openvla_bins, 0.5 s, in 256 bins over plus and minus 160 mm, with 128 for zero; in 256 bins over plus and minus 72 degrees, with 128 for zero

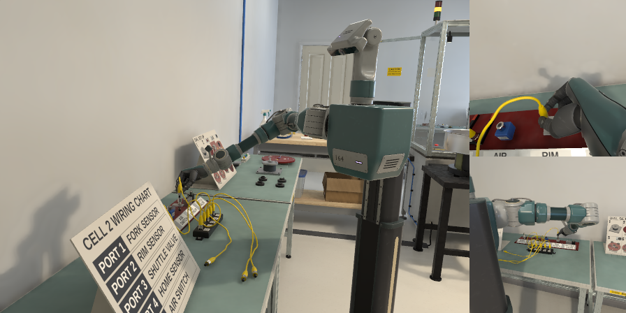R -225 137 1569, -40 77 -50, -88 -15 46, 2, tips 16 35 124, 16 59 126, 7 45 63, -10 43 56, -22 42 51. Base. Camera 535, 3 -98 -18

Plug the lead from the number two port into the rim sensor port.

128 133 129 128 128 128 0 128 130 127 129 125 126 128 128 128 128 128 128 128 128 128 128 128 128
